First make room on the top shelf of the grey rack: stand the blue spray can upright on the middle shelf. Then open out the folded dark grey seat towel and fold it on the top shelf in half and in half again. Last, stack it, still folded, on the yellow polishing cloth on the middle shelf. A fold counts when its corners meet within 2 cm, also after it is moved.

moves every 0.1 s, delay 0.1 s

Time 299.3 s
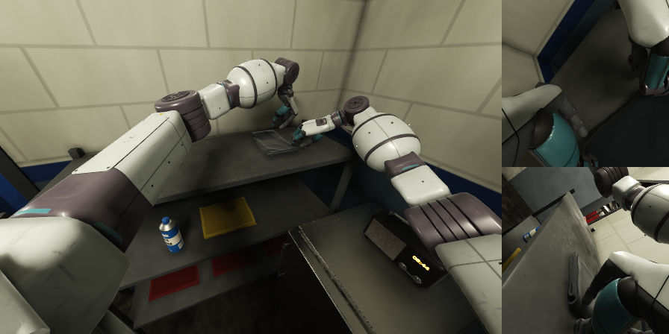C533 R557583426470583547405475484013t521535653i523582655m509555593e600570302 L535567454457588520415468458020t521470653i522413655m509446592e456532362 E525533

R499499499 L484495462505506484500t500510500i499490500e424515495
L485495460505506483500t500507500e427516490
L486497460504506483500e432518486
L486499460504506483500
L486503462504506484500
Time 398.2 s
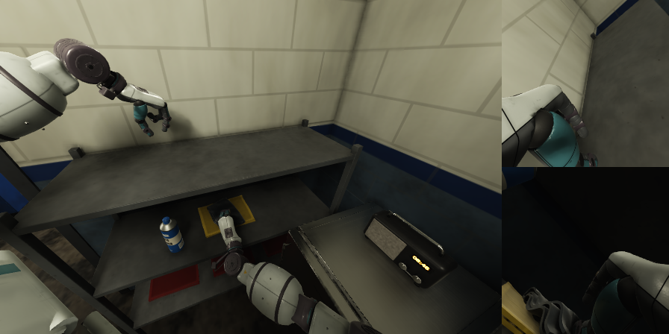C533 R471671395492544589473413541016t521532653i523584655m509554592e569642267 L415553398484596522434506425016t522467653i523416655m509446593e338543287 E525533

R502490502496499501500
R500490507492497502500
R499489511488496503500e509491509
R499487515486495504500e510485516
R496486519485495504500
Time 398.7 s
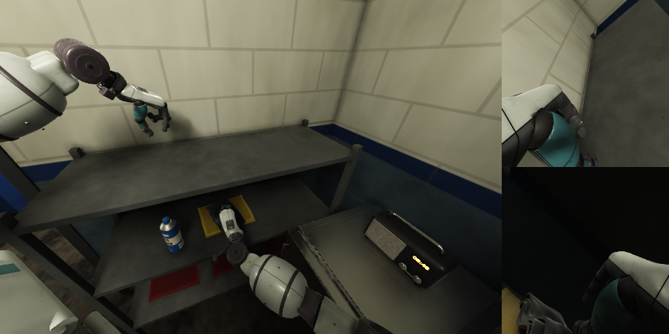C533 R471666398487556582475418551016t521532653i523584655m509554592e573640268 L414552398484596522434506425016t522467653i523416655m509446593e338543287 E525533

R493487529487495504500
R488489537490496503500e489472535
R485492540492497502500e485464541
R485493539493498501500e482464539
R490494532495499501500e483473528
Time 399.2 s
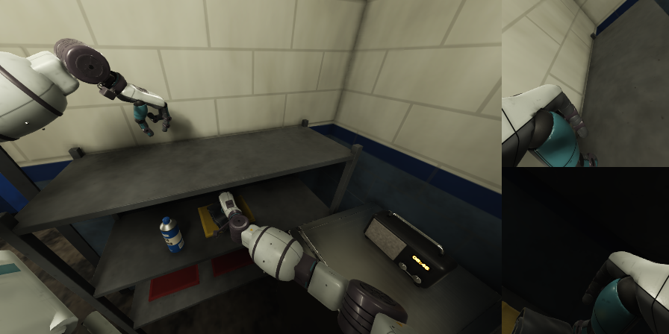C533 R465661415478569569475428565016t521532653i523584655m509554592e571626284 L415553398484596522434506425016t522467653i523416655m509446593e338543287 E525533

R493497521496499501500e486484517
R497498510e493492508
R499499503e497497503
hold
hold
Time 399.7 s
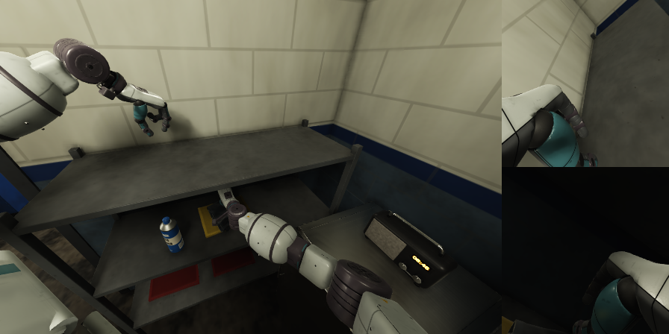C533 R462660423476572565475431568016t521532653i523584655m509554592e565618293 L414552398484596522434506425016t522467653i523416655m509446593e338543287 E525533

R502500499499503502500t500498500i500502500
R503500497498506505500
R504501495496509508500t500499500i500501500
R506501494495511510500e499504497
R507500494494513510500e500499500
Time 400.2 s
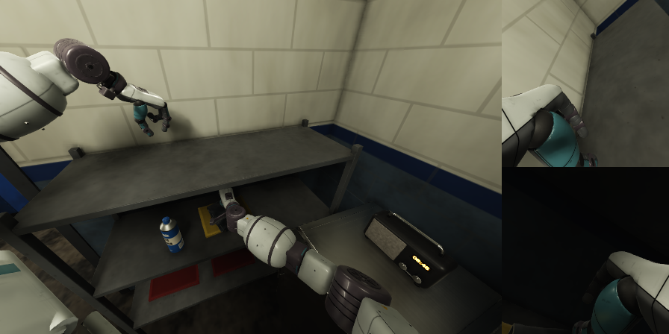C533 R464660421476573564488432572018t521531653i523585655m509554592e564621290 L415553398484596522434506425016t522467653i523416655m509446593e338543287 E525533

R507500494494514511500e498503498
R506502493493514512500e497502500
R507502493493514511500e497502500
R507499494493514511500e495501499
R506503493493514511500e495500501
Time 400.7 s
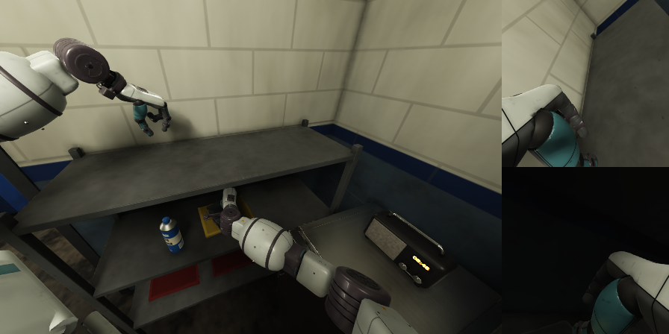C533 R468660418476575562520442579018t521531653i523585655m509554592e564622290 L414552398484596522434506425016t522467653i523416655m509446593e338543287 E525533

R506503493494514511500e494501500
R506504493493514511500e494500501
R508505492493514511500e496499502
R509505491493515511500e496502500
R509508489493514511500e498501500
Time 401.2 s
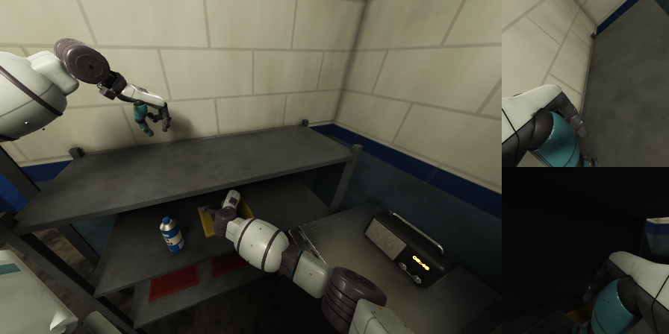C533 R472663414475577559551459575018t521531653i523585655m509554592e562622290 L415553398484596522434506425016t522467653i523416655m509446593e338543287 E525533

R509509488494514511500e498501499
R510509489494514511500e498501498
R509512488493514512500e499500500
R509511490493514511500e498501500
R509510491493514510500e497500501
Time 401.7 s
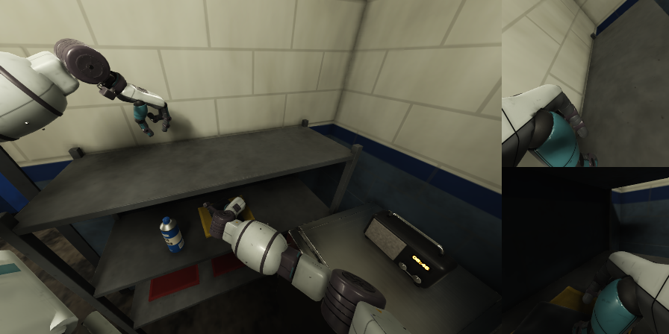C533 R477668407473578557576481562018t521531653i523585655m509554592e561623289 L415553398484596522434506425016t522467653i523416655m509446593e338543287 E525533

R506509493494511509500e498497503
R504507495496509507500e498497502
R503507496497506504500
R502508496
R503508498
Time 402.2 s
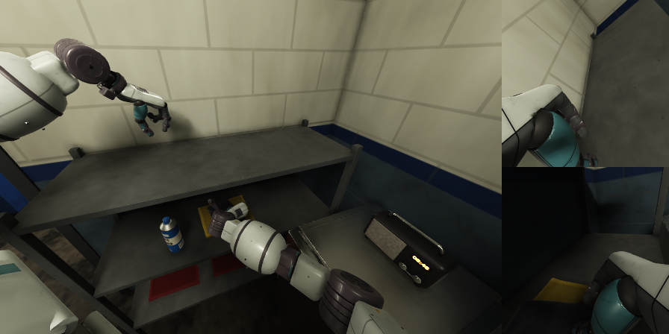C533 R479672404472579555587497550018t521531653i523585655m509554592e560623289 L415553398484596522434506425016t522467653i523416655m509446593e338543287 E525533

R503510498
R502512498
R500512499
R500512500
R500511500
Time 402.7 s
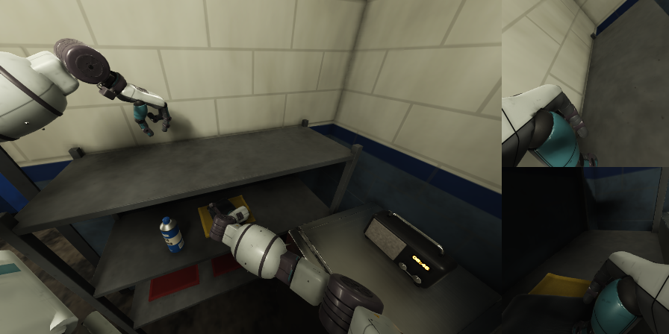C533 R480678403472579555587496550018t521531653i523585655m509554592e560626287 L415553398484596522434506425016t522467653i523416655m509446593e338543287 E525533

R500507500
hold
hold
Rt498499500
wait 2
R501502501t497499500
R501504501
R500505500
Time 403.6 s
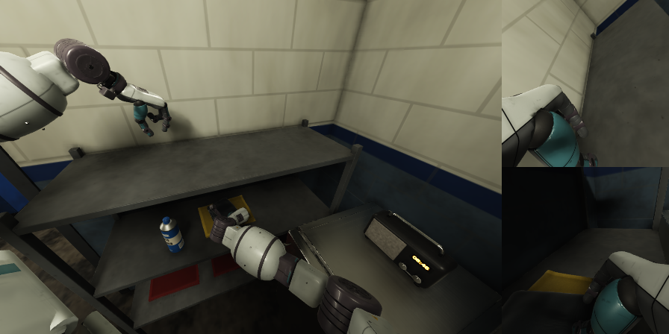C533 R480680403472579555587496550018t523531653i523585655m509554592e559627287 L415553398484596522434506425016t522467653i523416655m509446593e338543287 E525533

R500505500t497499500
Rt496499500e501499502
hold
hold
R500502500500500500500i499501500
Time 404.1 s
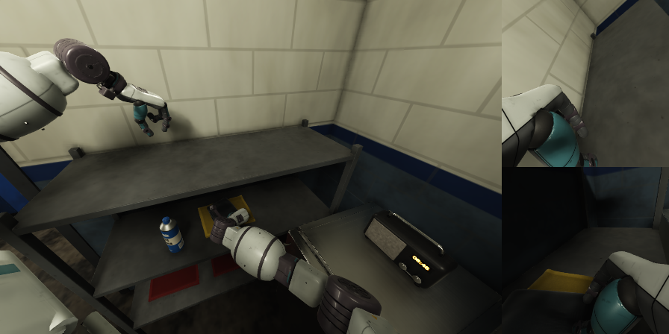C533 R480681403472579555587497550018t522531653i523585655m509554592e559626287 L414553398484596522434506425016t522467653i523416655m509446593e338543287 E525533

Rt495498499
hold
R501502500
Rt499502500i501497500
Rt500502501i501495500
Rt500502501
Rt499503500i500495500
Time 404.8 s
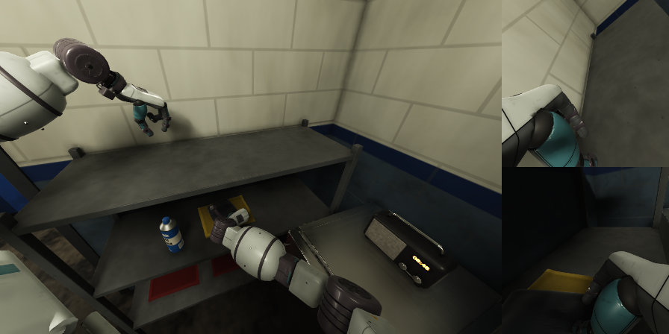C533 R480681403471578555587497550015t523532653i523583655m509554592e559626287 L414552398484596522434506425016t522467653i523416655m509446593e338543287 E525533

Rt499504500i500495500
Rt498505500i500495500
Ri501494500
Rt499505500i501494500
Rt499506500i501493500
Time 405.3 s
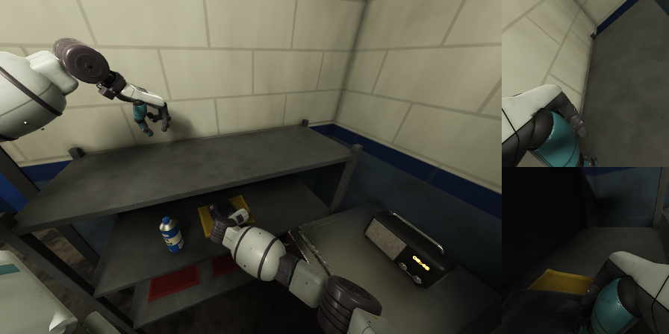C533 R480681403471578555587497550010t523535654i524577656m509554592e559626287 L414552398484596522434506425016t522467653i523416655m509446593e338543287 E525533

Rt499507499i501492499
Rt499508499i501492499
Rt498503499i501492499
Ri501493499
Rt499513497i502488496m500500499
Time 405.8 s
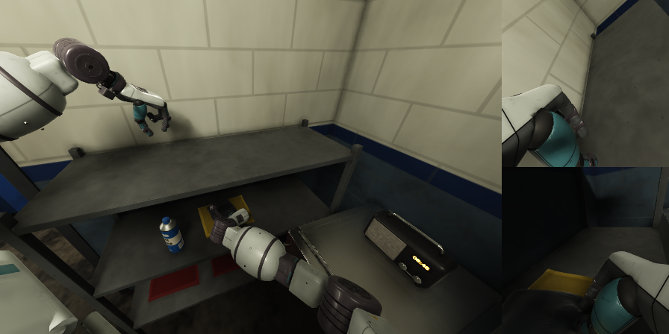C533 R480681403471578555587497550003t523538654i524571656m509554592e559626287 L414552398484596522434506425016t522467653i523416655m509446593e338543287 E525533

Rt501524492i504478491m500500496
Rt502532489i505472487
Rt502529489m500500496
Rm500500496
Rm500500496
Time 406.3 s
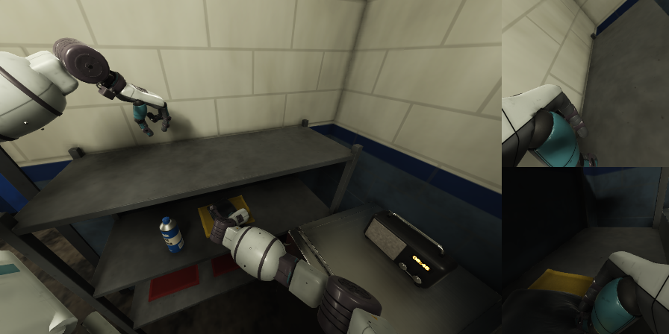C533 R480681403471578555587497550000t523543653i525566654m509554588e559626287 L414552398484596522434506425016t522467653i523416655m509446593e338543287 E525533

Ri505474488m500500496
Rm500500496
Rm500500496
Rt502528489m500500496
Rm500501497
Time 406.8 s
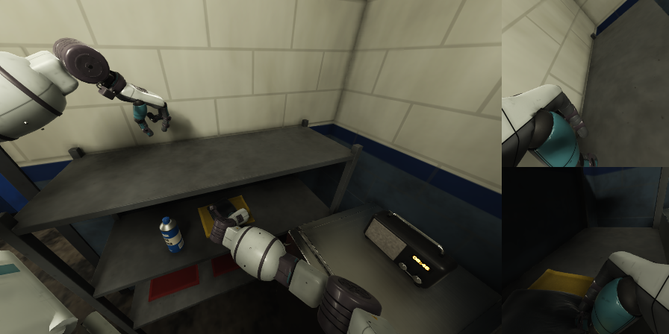C533 R480681403471578555587497550000t522543653i525566654m509554581e559626287 L414552398484596522434506425016t522467653i523416655m509446593e338543287 E525533

hold
Rm500501499
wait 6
R501500500497500503500
R502499501495500507500
R504497502493500511500e513493503
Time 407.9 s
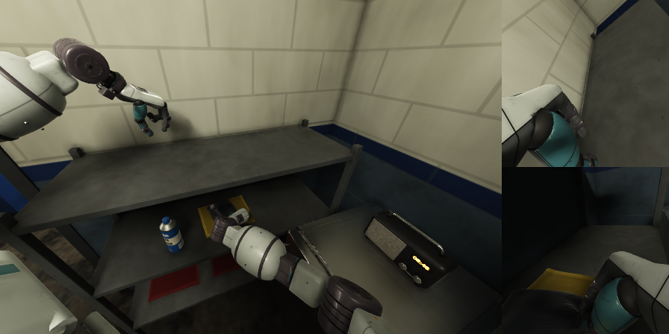C533 R480681403469579553587501550000t522544653i525566654m509556579e559627287 L414552398484596522434506425016t522467653i523416655m509446593e338543287 E525533

R504496501492500513500e519486508
R504494502491500515500e522483510
R504497501489499516500i505474488e521484509
R504495503489499516500e521483508
R505495503490499516500e520482508
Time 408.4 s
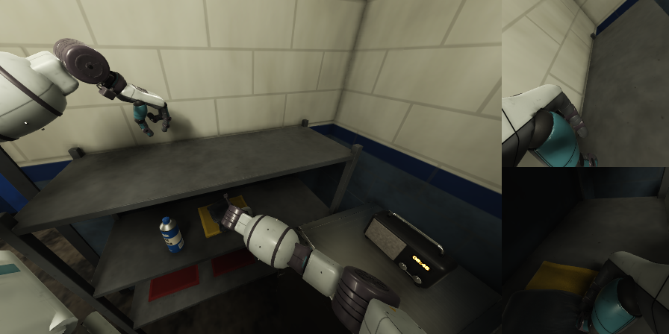C533 R481679403449576541583530547000t522543653i525565654m509556579e568621290 L414552398484596522434506425016t522467653i523416655m509446593e338543287 E525533

R504497502490499516500t503529489i505474488e519485506
R505497503490500516500e515491503
R505498503490500516500e511497499
R504498503491499514500e510496500
R503498503493499511500e507495501
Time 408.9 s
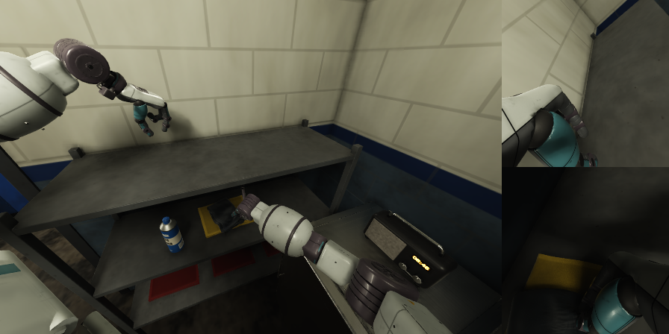C533 R482677404429564529570560539000t521543653i525564654m509556579e576615292 L415552398484596522434506425016t522467653i523416655m509446593e338543287 E525533

R502499502496500508500
R501500500498500504500
hold
R500499500
hold
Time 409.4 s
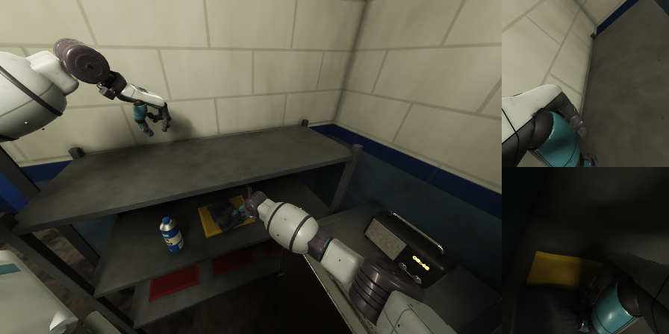C533 R483676405423558526564568536000t521543653i525564654m509556579e578614292 L415552398484596522434506425016t522467653i523416655m509446593e338543287 E525533

hold
R501501501
R502501502
R503501502
R503500502
hold
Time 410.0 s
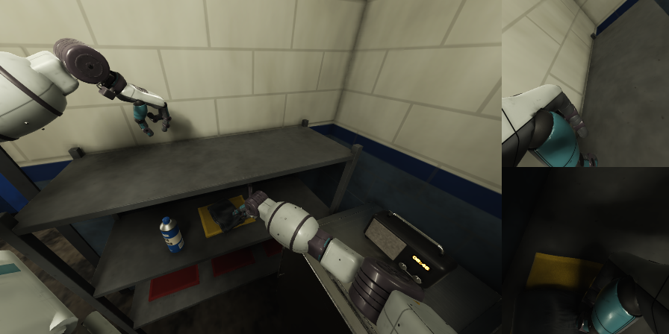C533 R484677406423558526564568536000t521543653i525564654m509556579e578614292 L414552398484596522434506425016t522467653i523416655m509446593e338543287 E525533

R501500500
hold
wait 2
R501500501t503521492i503485493m500499503
Rt501504498i499504499m500500507
R501499501t500492500i497517501m500497510
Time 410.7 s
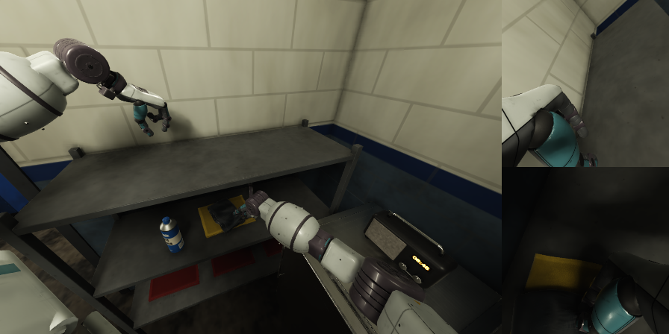C533 R485677406423558526564568536000t521543653i526565654m509555580e578614292 L414553398484596522434506425016t522467653i523416655m509446593e338543287 E525533

Rt500490501i497518501m500499510
R501499500t501489501i498516501m500500508
R501500500t500495500i499506500m500500503
R501500501t500499500i500501500m499501502
R501499501i500498500
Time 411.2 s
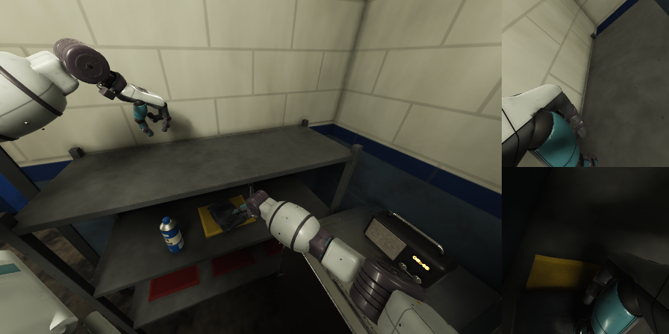C533 R485676406423558526564568536016t521533653i523584655m509554592e579614292 L414552398484596522434506425016t522467653i523416655m509446593e338543287 E525533

Rt500501500
hold
R501500500
hold
hold
hold
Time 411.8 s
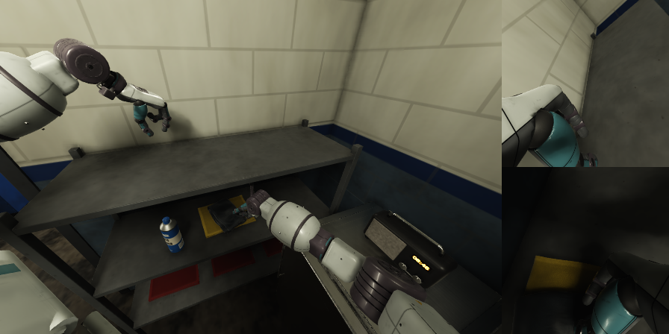C533 R486676407423558526564568536014t521534653i523583655m508554593e579614292 L415553398484596522434506425016t522467653i523416655m509446593e338543287 E525533

R499493500
R498486499501500498500
R497484497503500495500
R496487496505500492500e502491506
R496490496505500491500
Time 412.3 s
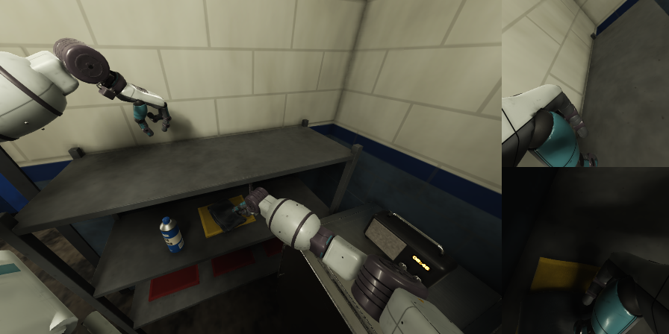C533 R485672406425560527566566537014t521534653i523583655m508554593e580612292 L414552398484596522434506425016t522467653i523416655m509446593e338543287 E525533

R497491498504500493500
R498496498502500496500
hold
hold
hold
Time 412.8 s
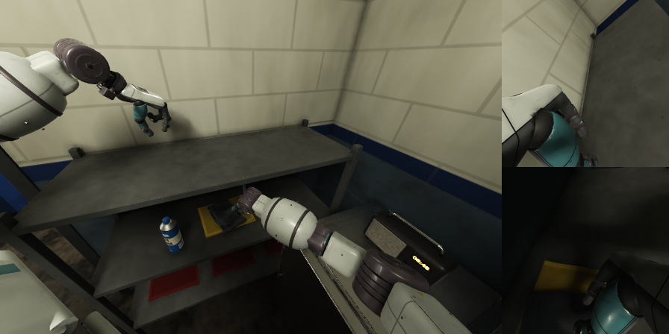C533 R484668405432566531572556540014t521534653i523583655m508554593e580610294 L414553398484596522434506425016t522467653i523416655m509446593e338543287 E525533

R495502491499500502500
R490504482498500503500
R489506478498500504500e505509492
R489506479498500504500
R492507485498499503500
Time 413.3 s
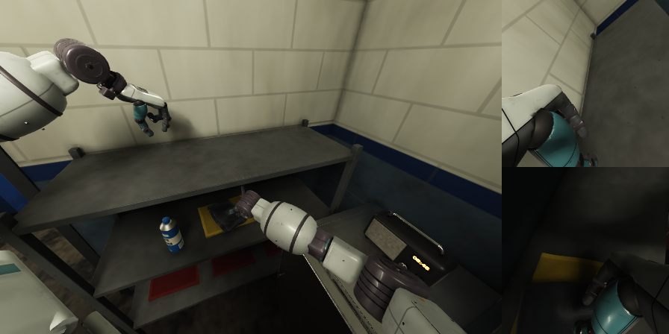C533 R480669399429564530570560539014t521534653i523583655m508554593e581613292 L414553398484596522434506425016t522467653i523416655m509446593e338543287 E525533

R494509490497499503500
R495509495498500503500
R496510496498500503500
R496510497498500503500
R497510498498500503500
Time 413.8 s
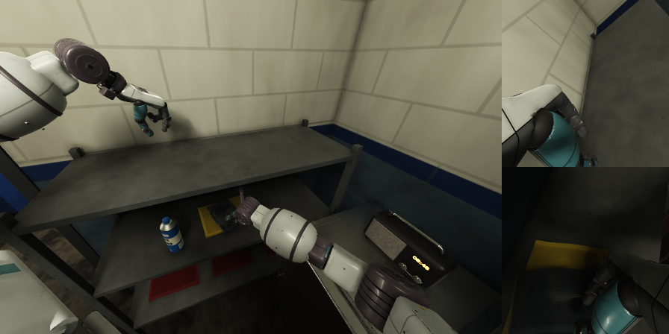C533 R477674393425561527566565537014t521534653i523583655m508554593e581617289 L415553398484596522434506425016t522467653i523416655m509446593e338543287 E525533

R497507498
hold
R500500500
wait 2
R499500500
R498500499
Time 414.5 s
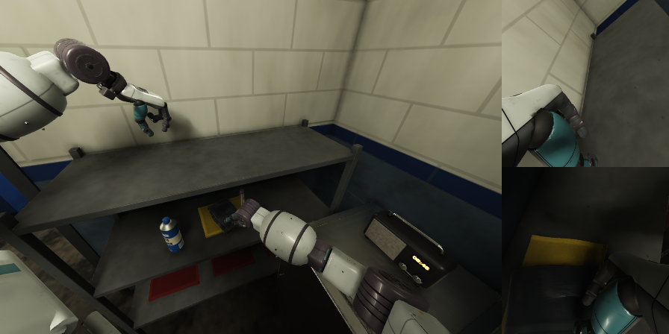C533 R476677393424559526565567536014t521534653i523582655m508554593e580618288 L415553398484596522434506425016t522467653i523416655m509446593e338543287 E525533

R497500499
R497500499i500501500
R497500499
R497500499
hold
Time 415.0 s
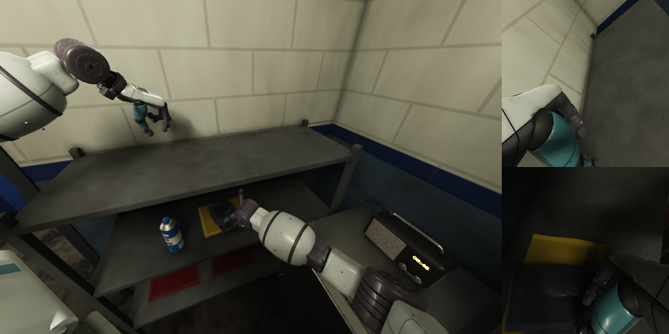C533 R475676392424560526565567536014t521534653i523582655m508554593e579619288 L415553398484596522434506425016t522467653i523416655m509446593e338543287 E525533

hold
Ri499501500
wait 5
R499495502t500498500i499502500e502495504
R499489503501500499500i499503500e502492506
R499490504503498497500t500499500
R499496502505496494500
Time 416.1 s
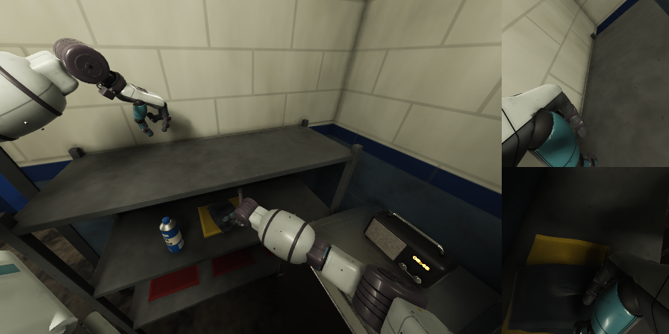C533 R474674393424560526565566537016t521532653i523584655m508555593e580617289 L414552398484596522434506425016t522467653i523416655m509446593e338543287 E525533

R499499502508495491500i500499500
R499497504511493489500i500499500
R499497505512492488500
R498498504512493488500e499491506
R498499504512493488500
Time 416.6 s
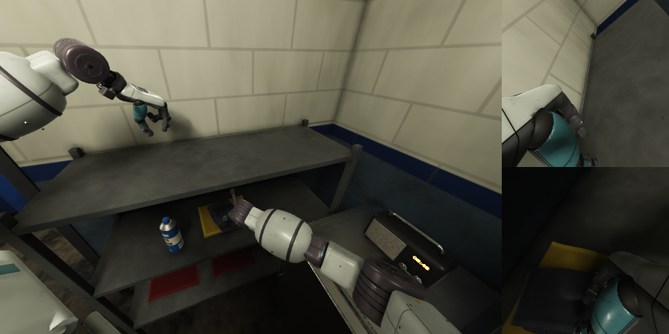C533 R474672395432568528570548553016t521532653i523584655m508555593e579614292 L414552398484596522434506425016t522467653i523416655m509446593e338543287 E525533

R498498505513493488500
R498500504512492487500
R498500504512492487500e498493506
R499499504512493488500e499492506
R499499503512493488500
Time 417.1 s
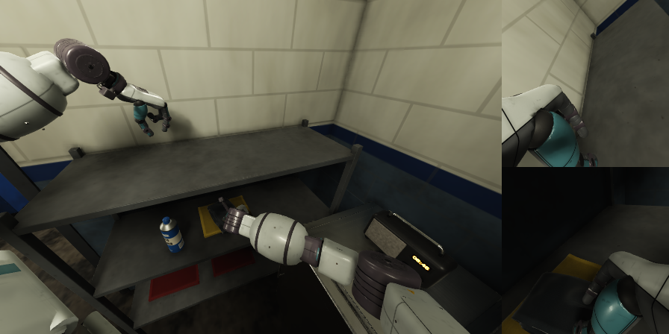C533 R474672397444575535569518570016t521532653i523584655m508555593e578610295 L415552398484596522434506425016t522467653i523416655m509446593e338543287 E525533

R498499502509491487500
R498499503506489486500e498494504
R498499503504488486500e497503498
R498500502503488486500e496513493
R498499501504489486500e496516492
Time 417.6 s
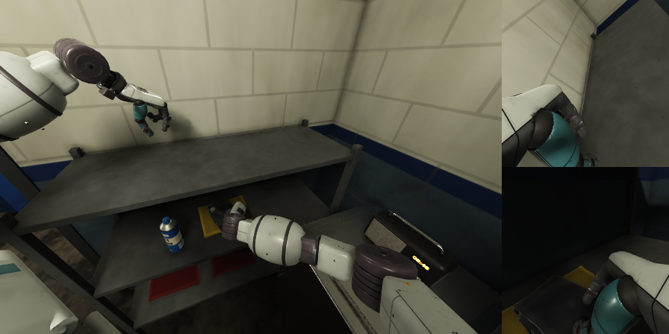C533 R473672399457582538556491583016t521532653i523584655m508555593e577608297 L415553398484596522434506425016t522467653i523416655m509446593e338543287 E525533

R498499501504489486500e496515492
R497499501504488486500e496515491
R497499501504488486500e496513492
R497501499504488486500
R498500500504489486500e499500500
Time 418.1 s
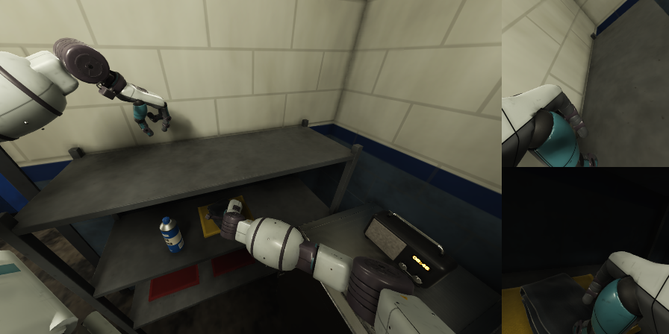C533 R473672399472589536532474591016t521532653i523584655m508555593e575615292 L414552398484596522434506425016t522467653i523416655m509446593e338543287 E525533

R498499500504489486500e498502498
R497502499503488486500e498505497
R498501500501488486500e498500501
R498501500498489486500e498493506
R498500501497489486500e495493506
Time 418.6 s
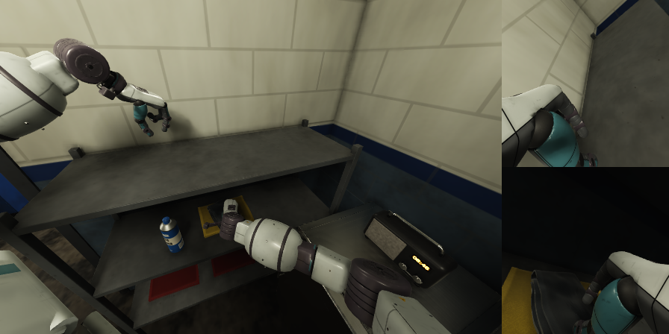C533 R472672399489593536504464593016t521532653i523584655m508555593e574615292 L414553398484596522434506425016t522467653i523416655m509446593e338543287 E525533

R498502500495488485500e494492507
R499502500495489485500
R498501500495489486500e493486511
R498502500495489486500e491492508
R499503500495489485500
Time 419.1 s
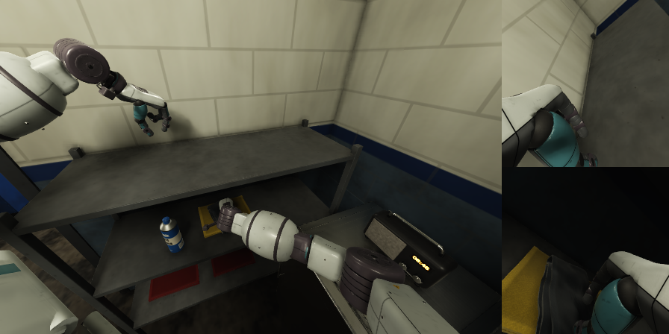C533 R472673399508596528476474593016t521532653i523584655m508555593e571610297 L415552398484596522434506425016t522467653i523416655m509446593e338543287 E525533

R498503500495489485500e488495506
R498501500495489486500
R498503498495490487500e489494506
R499501500497491489500e489496504
R499502499497494492500e491503500
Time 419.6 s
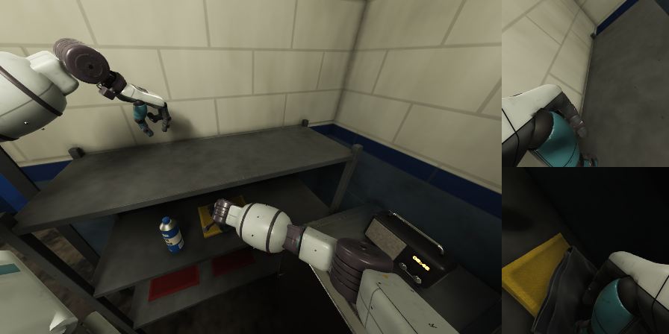C533 R472674399528593524453492588016t521532653i523584655m508555593e565606301 L414552398484596522434506425016t522467653i523416655m509446593e338543287 E525533

R500501500498496495500
Re496503499
hold
hold
hold
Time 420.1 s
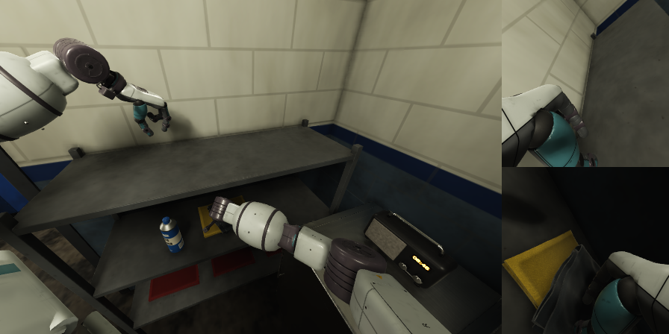C533 R472675399534591523446498584016t521532653i523584655m508555593e562607301 L415552398484596522434506425016t522467653i523416655m509446593e338543287 E525533

hold
hold
R498504499
R495508498
R495511498
R498510500
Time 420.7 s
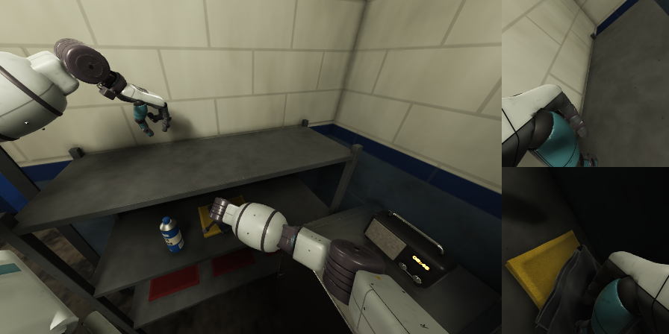C533 R471677398534591523447499585016t521532653i523584655m508555593e561608300 L415553398484596522434506425016t522467653i523416655m509446593e338543287 E525533

R500506501
hold
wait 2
R500501500t500502500i500498500
Rt500505500i500495500
R500502500t500505500
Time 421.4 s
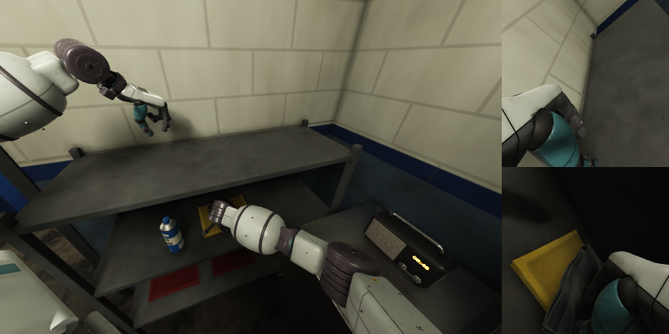C533 R471679398534591523447498584016t521533653i523584655m508555593e560609300 L415553398484596522434506425016t522467653i523416655m509446593e338543287 E525533

Rt501505500i501494500
Rt501505500i501494500
Rt500505500i501494500
Rt500506500i501493500
Rt500506500i501493500
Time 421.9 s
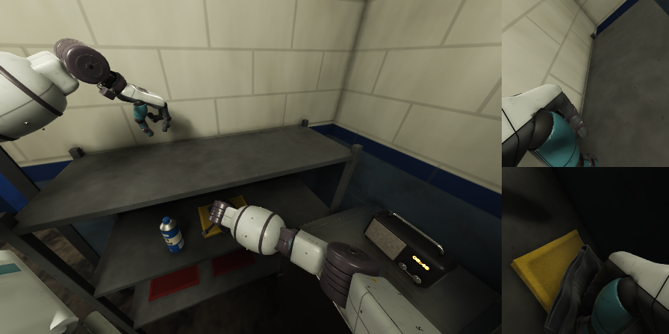C533 R471680398534591523447498584006t521539654i524577656m508555593e560609300 L415553398484596522434506425016t522467653i523416655m509446593e338543287 E525533

Rt500506499i501492499
R501500500t500507499i501491499
Rt501507499
Rt501502500i501495499
Rt501511496i502486495m501500498
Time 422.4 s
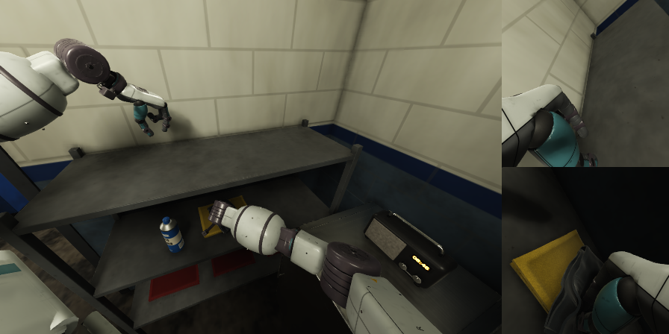C533 R471680398534591523447498584000t521545654i524570656m508555593e560609300 L415553398484596522434506425016t522467653i523416655m509446593e338543287 E525533

Rt502522492i504476491m501499496
Rt504529488i506469486
Rm500500496
Rm500500496
Rm500500496
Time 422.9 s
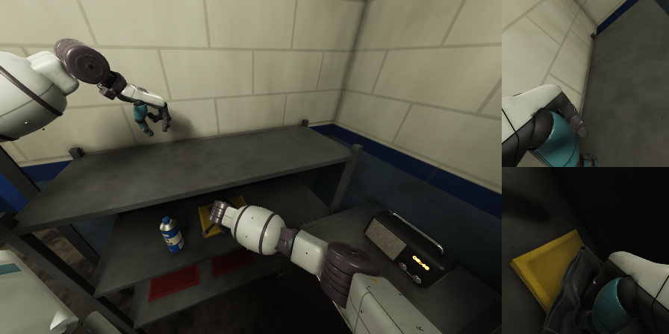C533 R471680398534591523447498585000t521547653i525567655m509554588e560609300 L415553398484596522434506425016t522467653i523416655m509446593e338543287 E525533

Rm500500496
Rm500500496
Rm500500496
Rm500500496
Rm500501497
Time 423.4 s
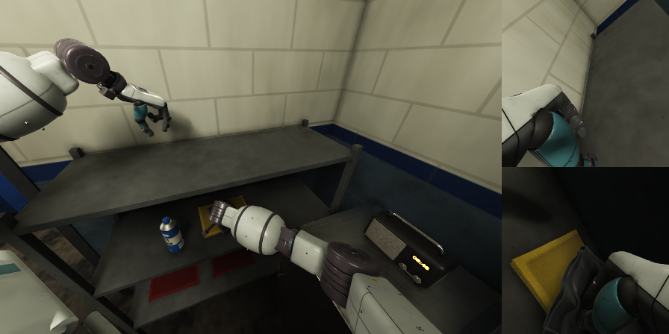C533 R471680398534591523447498585000t521547653i525567655m509554582e560609300 L415553398484596522434506425016t522467653i523416655m509446593e338543287 E525533

Rm500501498
Rm500501498
Rm500501499
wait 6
R500499500
R499497499
R499496499
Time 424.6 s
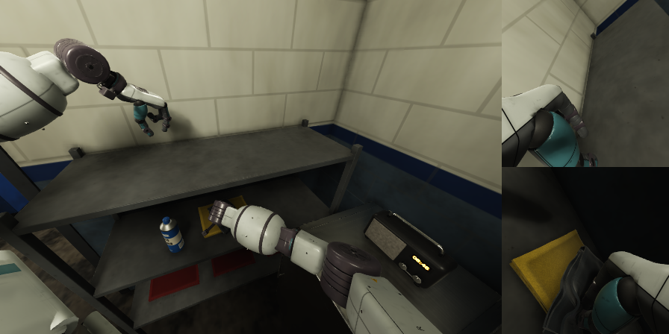C533 R471679398534591523447498584000t521547653i525567655m509556579e560609300 L415553398484596522434506425016t522467653i523416655m509446593e338543287 E525533

R500496499
R500496499
R500496499
R499497499
hold
